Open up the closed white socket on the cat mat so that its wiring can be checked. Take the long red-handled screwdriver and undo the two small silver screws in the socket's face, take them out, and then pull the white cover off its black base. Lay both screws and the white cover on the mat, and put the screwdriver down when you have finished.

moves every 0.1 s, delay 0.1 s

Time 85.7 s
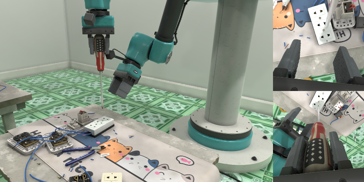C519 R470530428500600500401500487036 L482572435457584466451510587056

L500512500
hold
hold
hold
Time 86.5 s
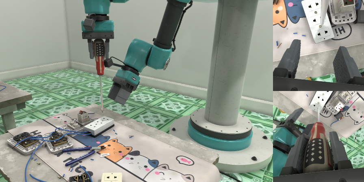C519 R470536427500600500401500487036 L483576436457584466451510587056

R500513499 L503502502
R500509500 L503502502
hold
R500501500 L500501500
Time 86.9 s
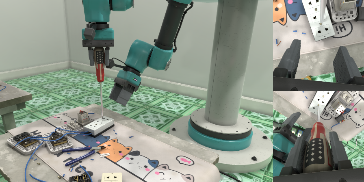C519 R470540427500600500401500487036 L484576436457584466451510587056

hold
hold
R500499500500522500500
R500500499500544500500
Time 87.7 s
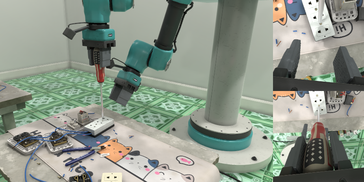C519 R470540427500600500436500577036 L484577436457584466451510587056

R500500500500553500500
R500500500500553500500
R500499500500553500500
R500499500500553500500
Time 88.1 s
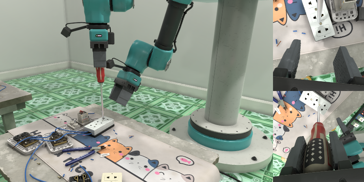C519 R470540427500600500511500599036 L484577436457584466451510587056

R500500500500553500500
R500500500500553500500
R500500500500553500500
R500500500500550500500
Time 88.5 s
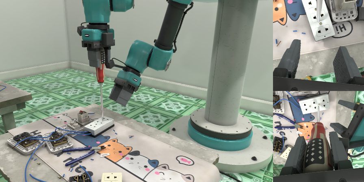C519 R470540427500600500572500569036 L484577436457584466451510587056

R500500500500531500500
hold
hold
R500499500500500500500
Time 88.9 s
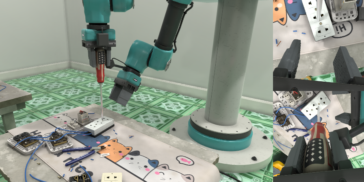C519 R470540427500600500589500547036 L484577436457584466451510587056

hold
R500500500
R500502502
R500504505
R500504504
R500503502
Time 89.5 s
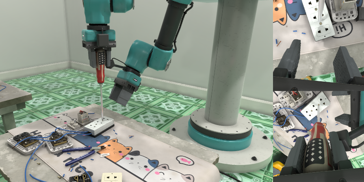C519 R470541428500600500588500547036 L484577436457584466451510587056

R500503501
R500504501
R501505500
R501506499
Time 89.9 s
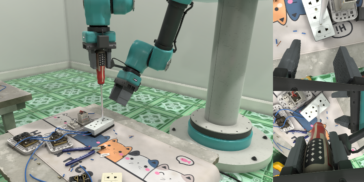C519 R470542428500600500588500547036 L484576436457584466451510587056

R501507499
R501509499500501500500
R502509500
R502509501500500500500
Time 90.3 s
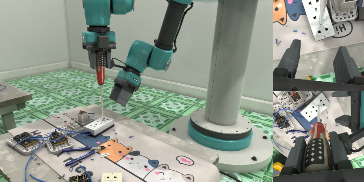C519 R470542427500600500589500546036 L484576436457584466451510587056

hold
L500500500
hold
R502512502
R502515503
R503517504
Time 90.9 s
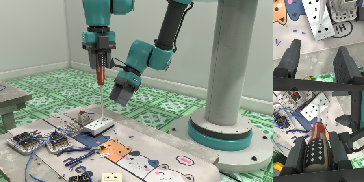C519 R470542427500600500589500546036 L484576436457584466451510587056

R504520504
R504523504
R504524505501497500500
R504524505500480500500
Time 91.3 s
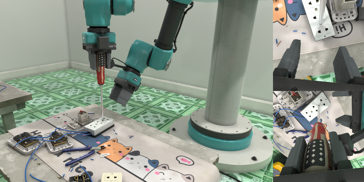C519 R470543428499600499586501551036 L484576436457584466451510587056

R504524505501462499500
R504524504501453499500
R504524504501451500500
R504525505501452500500
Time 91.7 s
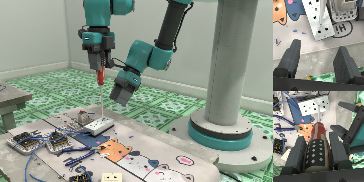C519 R470543428500600499543501590036 L484576436457584466451510587056

R504524505501451500500
R504524505501451500500
R504524505501451500500
R504524505502451500500
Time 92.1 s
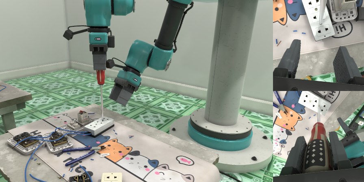C519 R470543428499600498473501596036 L484576436457584466451510587056

R503524504502450500500
R503524505502450500500
R504524505502451500500
R504524505502452500500
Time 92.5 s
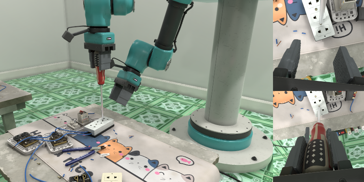C519 R470543427500600498416501554035 L484576436457584466451510587056

R504524505502452500500
R503524505502450500500
R503524505502450500500
R503524505502451501500
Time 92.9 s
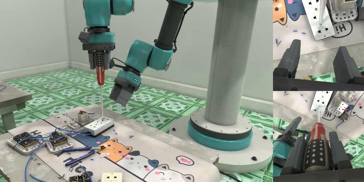C519 R470543427501600499401501485035 L484576436457584466451510587056

R504524505501451501500
R503524505501451501500
R503524504501450501500
R503524504501450501500
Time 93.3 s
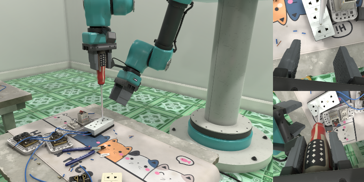C519 R471543428500600499442499419035 L484576436457584466451510587056

R503524504501450501500
R503524504501450501500
R503524504501450500500
R503524504501450500500
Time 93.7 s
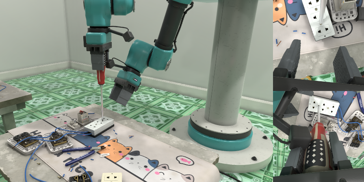C519 R470543428500600500510500401035 L484576436457584466451510587056

R503524504500450500500
R504524504500449500500
R504525504500449500500
R504524504501450499500
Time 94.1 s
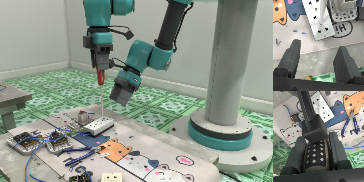C519 R470543428499600499567500426035 L484576436457584466451510587056

R504524504501453499500
R504521504501470499500
R504518503501488499500
R503514503
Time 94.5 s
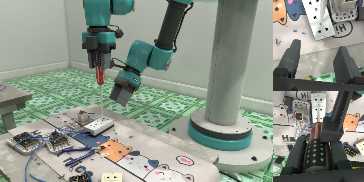C519 R470542427500600499592500462035 L484576436457584466451510587056

R503511503
R502507502
R502504501
hold
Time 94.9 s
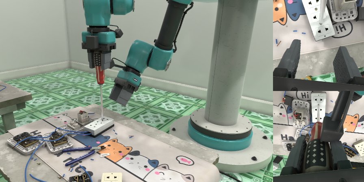C519 R470542427500600500593500462035 L484576436457584466451510587056

hold
R501504502
hold
R501503502
R502501501
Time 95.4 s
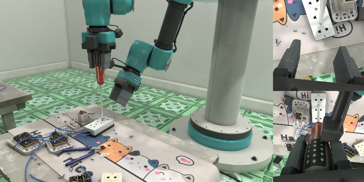C519 R470542427500600500593500462035 L484576436457584466451510587056

R501499501
R501497501
R500495500500504500500
R500496499500522500500
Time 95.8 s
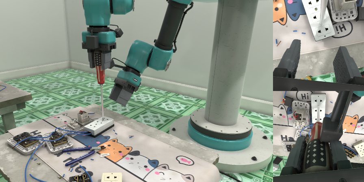C519 R470541427500600500592500460035 L484576436457584466451510587056

R500499500500541500500
R500500500500551500500
R500499500500552501500
R500499500500552501500
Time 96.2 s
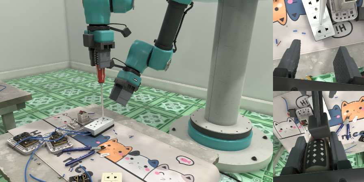C519 R470541427500600500546500411035 L484576436457584466451510587056

R500499501500553500500
R499499500500553500500
R499499500500553500500
R500500500500552500500
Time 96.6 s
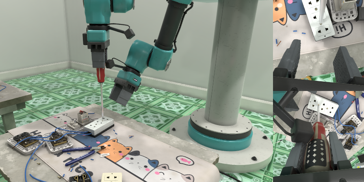C519 R470541427500600500469500405035 L484576436457584466451510587056

R500500501500553500500
R500499500500553500500
R500499500500553500500
R500499500500552500500
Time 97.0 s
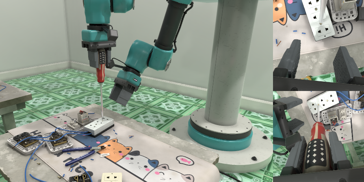C519 R470541428500600500410500457035 L484576436457584466451510587056

R500500501500552500500
R500500500500553500500
R500499500500553500500
R500499500500553500500
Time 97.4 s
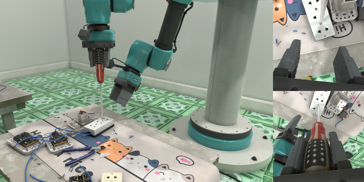C519 R470541428500600500403500524035 L484576436457584466451510587056

R500499501500552500500
R500500501500552500500
R500499500500553500500
R500499500500553500500
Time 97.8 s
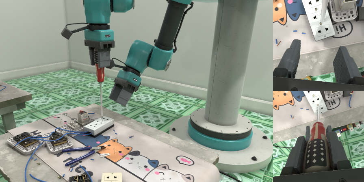C519 R470540428500600500457500590035 L484576436457584466451510587056

R500499500500553500500
R500500500500553500500
R500500500500553500500
R500499500500553500500
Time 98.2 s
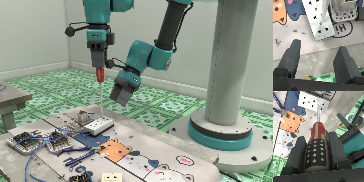C519 R470540428500600500525500597035 L484576436457584466451510587056

R500499501500553500500
R500499501500552500500
R500500500500537500500
R500500500500516500500
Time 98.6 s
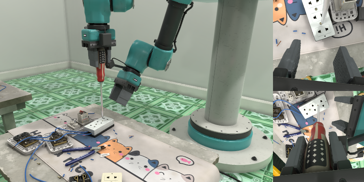C519 R470540428500600500585500553035 L484576436457584466451510587056

hold
hold
R500501498
R500503497
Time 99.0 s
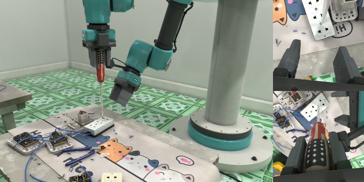C519 R470541428500600500589500547035 L484576436457584466451510587056

R501504498
R501504499
R500504500
R500503501500497500500
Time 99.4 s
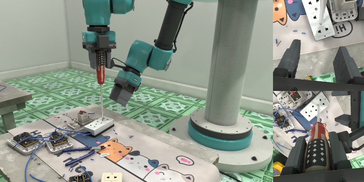C519 R470542427500600500588500547035 L484576436457584466451510587056

R500503501500479500500
R500503501500458500500
R500503501500449501500
R500503501500447501500
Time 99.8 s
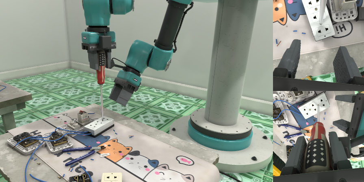C519 R470542427501600500563500578035 L484576436457584466451510587056

R500503500500446500500
R500503500500447500500
R500503500500447500500
R500503500500446500500
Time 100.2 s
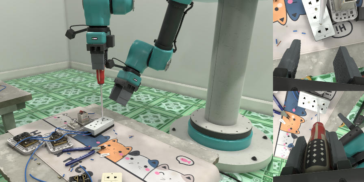C519 R470542427500600500479500598035 L484576436457584466451510587056

R500503500500446500500
R500503500499446500500
R500503500499446500500
R501503500499446500500
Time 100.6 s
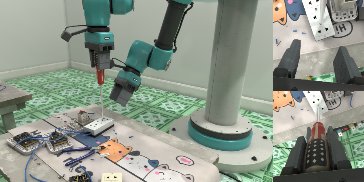C519 R470542427500600500415500553035 L484576436457584466451510587056

R501503500499446500500
R501503500500447500500
R500503500500447500500
R500503501500446499500
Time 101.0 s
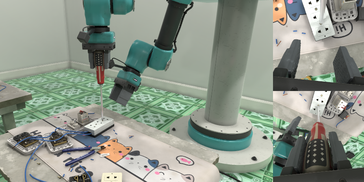C519 R470542427500600500401500487035 L484576436457584466451510587056

R500503501500446499500
R501503501500446500500
R501504501500446500500
R501504501500446500500
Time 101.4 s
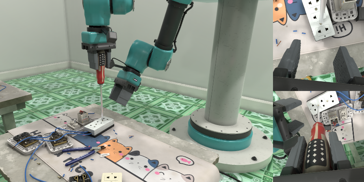C519 R470542427500600500440500420035 L484576436457584466451510587056

R501504501500447500500
R501504501500447500500
R500504501500447500500
R500504500500446500500
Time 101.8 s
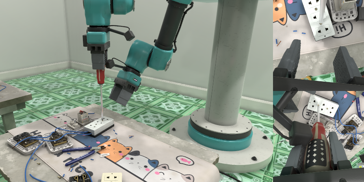C519 R470542427500600500515500401035 L484576436457584466451510587056

R500504500500447500500
R501504501500446500500
R501504501500447500500
R501504501500462500500
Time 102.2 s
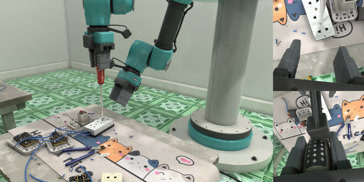C519 R470542427500600500586500449035 L484576436457584466451510587056

R500504501500483500500
hold
hold
R501502500
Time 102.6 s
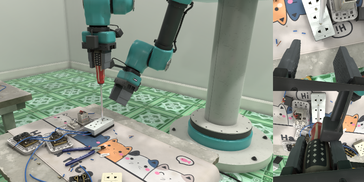C519 R470542427500600500593500462035 L484576436457584466451510587056

R501499500
R500497500
R499495500500503500500
R500496499500522500500
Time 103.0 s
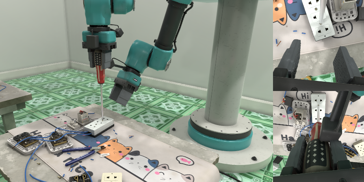C519 R470541427500600500592500461035 L484576436457584466451510587056

R500498499500542500500
R500499500500551500500
R500500500500552500500
R500500500500553500500
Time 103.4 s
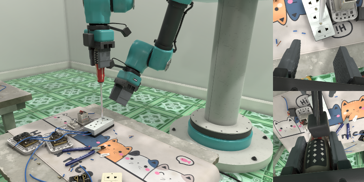C519 R470541427500600500554500416035 L484576436457584466451510587056

R500500500500552500500
R500499500500552500500
R500499500500553500500
R500499500500553500500
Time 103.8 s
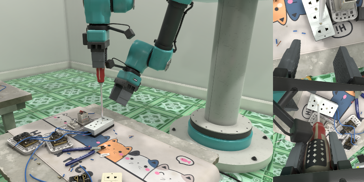C519 R470541427500600500468500405035 L484576436457584466451510587056

R500500500500552500500
R500500500500553500500
R500499500500553500500
R500499500500553500500
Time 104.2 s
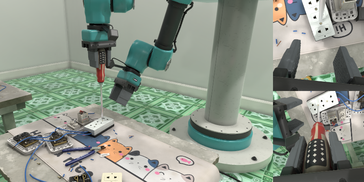C519 R470541427500600500415500447035 L484576436457584466451510587056

R500499500500552500500
R500500500500553499500
R500500500500553499500
R500500500501552500500
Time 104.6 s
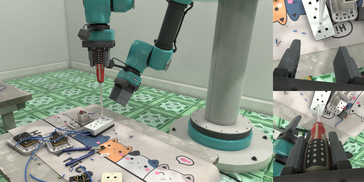C519 R470540427500600500403500524035 L484576436457584466451510587056

R500499500501552500500
R500499500500553500500
R500500500500553500500
R500500501500553500500
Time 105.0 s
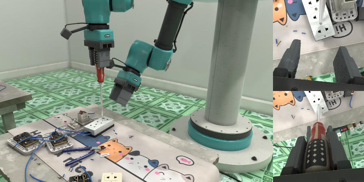C519 R470540427500600500449500586035 L484576436457584466451510587056

R500499500500553501500
R500499500500553501500
R500500500500552500500
R500500500500552500500
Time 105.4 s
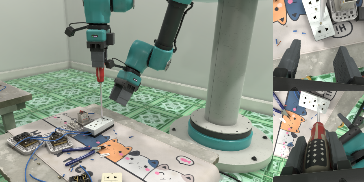C519 R470540427500600500535500594035 L484576436457584466451510587056

R500499500500553500500
R500499500500553500500
R500499500500537500500
R500500500500515500500
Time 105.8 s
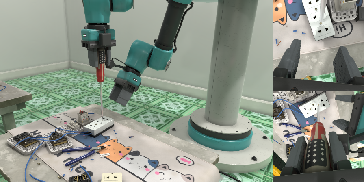C519 R470540427500600500585500552035 L484576436457584466451510587056

hold
hold
R500502500500500500500
R500505500
